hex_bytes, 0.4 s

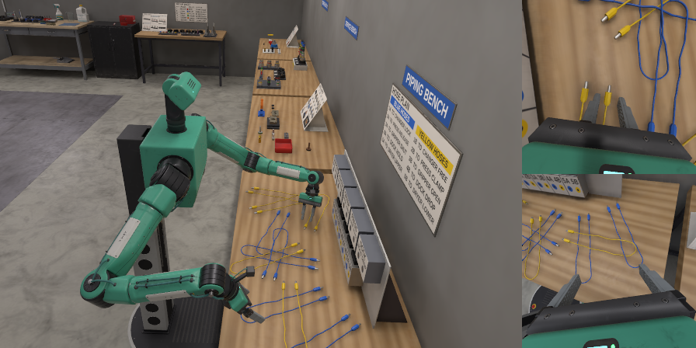R 6 968 846, 56 79 26, 43 0 -90, 110. L 269 1133 1545, -15 91 -39, -94 0 35, 33. Base. Camera 1184, 2 50 87, 100 -3 0

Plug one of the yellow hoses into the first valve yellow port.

8008008008008008000007567FC957800800800B40800800800
